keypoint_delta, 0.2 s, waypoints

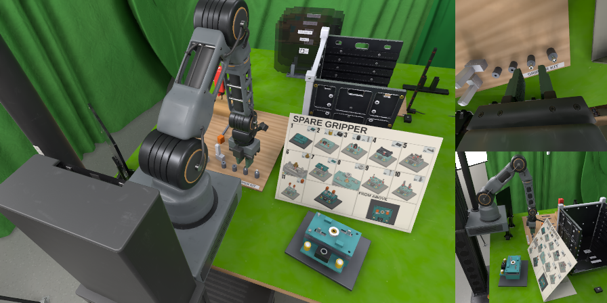R 5 771 712, 0 100 0, 82 0 -58, 27. Base. Camera 851, -5 71 70, 100 7 0

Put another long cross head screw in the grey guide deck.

R499506499502500502502500502 B500500500
